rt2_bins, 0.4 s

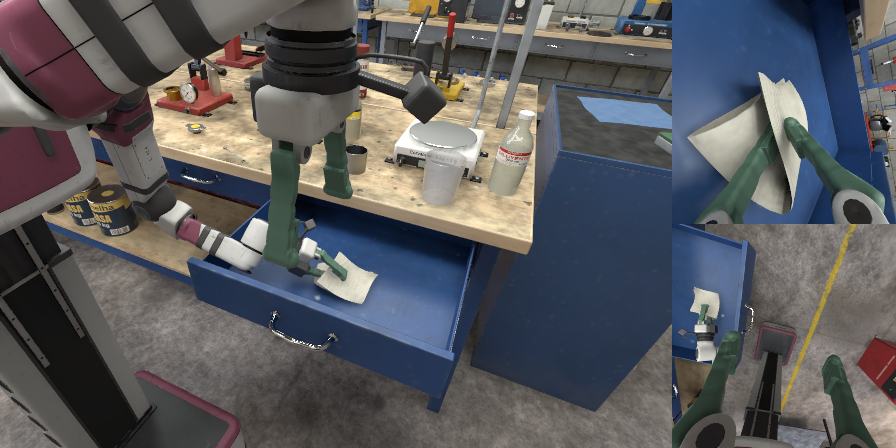R 525 37 1180, 0 0 -100, 0 -100 0, 100. L 417 383 752, 81 29 -51, 54 0 84, 3. Camera 655 -215 1379, -31 74 -59, 91 41 3

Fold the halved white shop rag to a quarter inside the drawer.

0 128 128 128 128 128 128 0 127 128 127 128 128 128 255
